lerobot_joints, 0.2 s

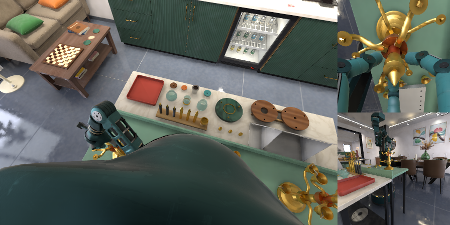R joints -60 13 111 43 -110 117, 197 345 1037, 0 0 -100, 80 -60 0, 41, tips 0 -29 152, 25 14 153, -25 14 153. Torso joints 844. Base. Camera 91 18 1719, 44 13 -89, 28 -96 0
{"j1.pos": -60.0, "j2.pos": 12.7, "j3.pos": 110.5, "j4.pos": 43.0, "j5.pos": -110.4, "j6.pos": 117.4, "grip.pos": 27, "thumb_x.pos": 0.0, "thumb_y.pos": -28.6, "thumb_z.pos": 152.4, "index_x.pos": 24.6, "index_y.pos": 14.2, "index_z.pos": 152.7, "middle_x.pos": -24.8, "middle_y.pos": 14.3, "middle_z.pos": 152.6, "t1.pos": 844.2, "forward.pos": 0.0, "left.pos": 0.0, "turn_left.pos": 0.0}

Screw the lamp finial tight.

{"j1.pos": -60.0, "j2.pos": 12.7, "j3.pos": 110.5, "j4.pos": 43.0, "j5.pos": -110.4, "j6.pos": 117.5, "grip.pos": 20, "thumb_x.pos": 0.0, "thumb_y.pos": -23.8, "thumb_z.pos": 152.4, "index_x.pos": 19.8, "index_y.pos": 11.3, "index_z.pos": 152.7, "middle_x.pos": -19.9, "middle_y.pos": 11.4, "middle_z.pos": 152.6, "t1.pos": 844.2, "forward.pos": 0.0, "left.pos": 0.0, "turn_left.pos": 0.0}
